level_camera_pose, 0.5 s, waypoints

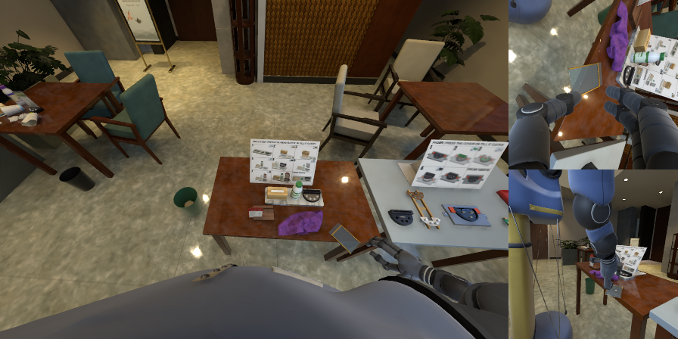R 553 861 178, -41 68 60, -29 -73 62, 40, tips 0 -32 177, 15 31 178, -15 31 179. Base. Camera 1743, 0 80 60, 100 1 0
R638715294459568560471427562040t500500500i500500500m500500500 B500500500

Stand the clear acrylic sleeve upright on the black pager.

R640729292440515579494401514040t500499500m500499499
